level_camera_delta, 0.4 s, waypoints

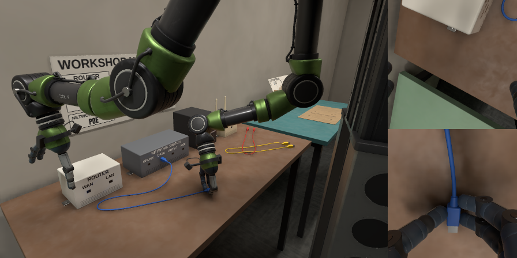R 58 498 716, 6 100 8, -31 -6 95, 11, tips 0 -14 144, 12 14 146, -12 14 147. L -398 339 574, -30 94 15, 84 34 -42, 126, tips 0 75 145, 12 -74 147, -12 -74 147. Base. Camera 514, 0 35 94, 100 0 0

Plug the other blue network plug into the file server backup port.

R500497500501500500489t500506498i500494498m500493497 L500500500500500500500 B500500500
